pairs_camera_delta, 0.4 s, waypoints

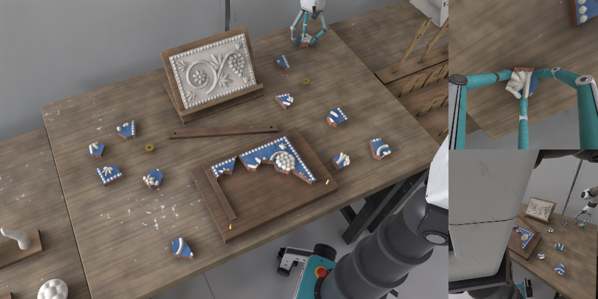R 300 -411 1442, 0 54 84, -83 -46 30, 43, tips 0 -27 199, 25 15 199, -24 14 199. Base. Camera 997, 0 -55 -84

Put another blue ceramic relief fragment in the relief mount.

position x=-3 y=-11 z=-37 grip=-15 thumb thumb_x=+0 thumb_y=+15 thumb_z=-4 index index_x=-21 index_y=-13 index_z=-7 middle middle_x=+20 middle_y=-12 middle_z=-7 | base forward=+0 left=+1 turn_left=+0.0
